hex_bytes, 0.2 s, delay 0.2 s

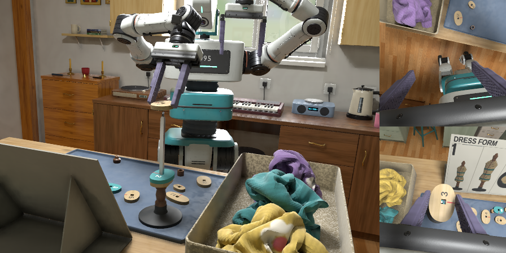R -62 174 915, -22 82 -53, -92 0 38, 56. L 188 59 1330, 0 100 0, -100 0 -2, 128. Base. Camera 514, 1 25 97, 100 -4 0

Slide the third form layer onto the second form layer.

7FB7FE80A800800800A43800800800800800800000800800800
